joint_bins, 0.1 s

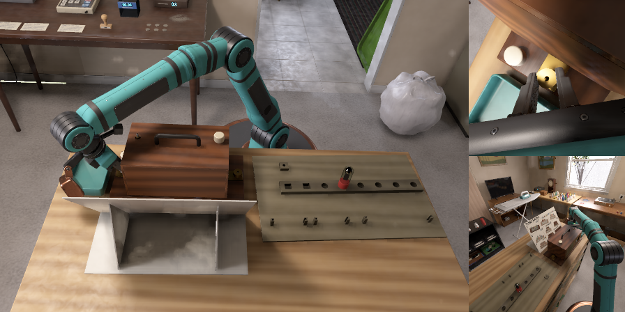R joints 53 23 75 0 109 -1, 496 -580 56, -28 36 -89, 79 61 0, 25. Camera 1329 -368 954, -68 11 -72, 11 99 5

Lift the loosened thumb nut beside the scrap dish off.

129 128 126 134 129 141 40
